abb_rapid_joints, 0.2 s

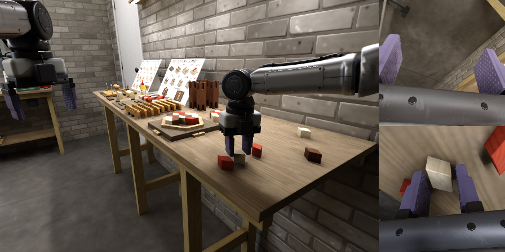R joints -32 -7 0 115 -6 -83 43, 190 -198 36, 0 0 -100, -72 -69 0, 36. L joints 39 19 -54 85 41 -96 48, 517 106 178, 0 0 -100, 0 -100 0, 94. Torso joints 775. Base. Camera 0 294 274, 55 -78 -31, -82 -57 -3
T_ROB_R: MoveAbsJ [-31.7,-7.4,-0.3,114.7,-6.3,-82.8,43.3], vmax, fine, tool0;
T_ROB_R: g_MoveTo 35.5;
T_ROB_L: MoveAbsJ [38.9,19.1,-54.2,85.1,41.5,-95.6,47.7], vmax, fine, tool0;
T_ROB_L: g_MoveTo 94.0;
Set_torso [774.8];
Set_base [0.0,0.0,0.0];

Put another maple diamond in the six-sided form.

T_ROB_R: g_MoveTo 0.0;
Set_base [0.1,0.0,0.0];
